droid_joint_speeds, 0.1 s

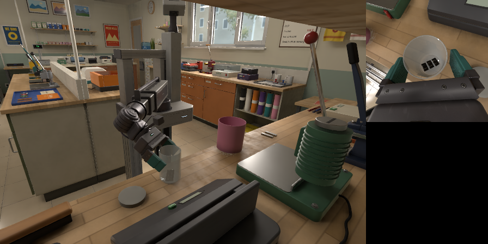R joints 43 51 51 53 -78 99, 546 -261 76, 69 43 -58, 53 -85 0, 94. Torso joints 563. Camera 1009 -558 414, -74 57 -36, 61 79 2

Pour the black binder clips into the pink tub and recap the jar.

[-0.03, 0.005, 0.005, -0.02, 0.02, 0.03, 0.00, 0.000]
